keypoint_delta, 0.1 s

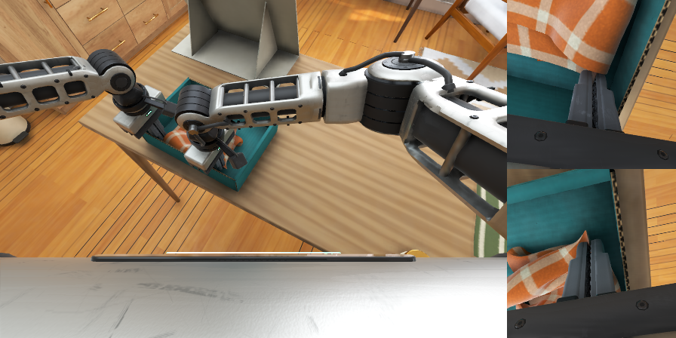R -86 484 261, 3 100 6, -49 7 -87, 2. L -249 486 350, 3 100 6, -49 7 -87, 2. Base. Head 0 63. Camera 521, 0 89 45, 100 0 0

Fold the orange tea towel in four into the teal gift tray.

R500500500500500499496499491 L501499501498499497494501489 B500500500 E501500
